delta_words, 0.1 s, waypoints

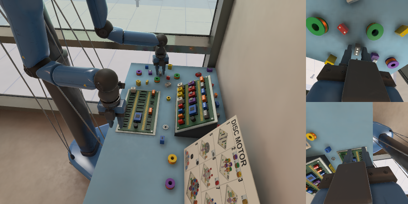R -150 593 458, 0 100 0, -99 0 11, 30. L 45 738 996, 0 100 0, -99 0 -16, 32. Base. Camera 761, 0 72 70, 100 0 0

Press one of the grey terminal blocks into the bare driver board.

R right 0 ccw 1 L right 0 cw 1 close 32 B500500500
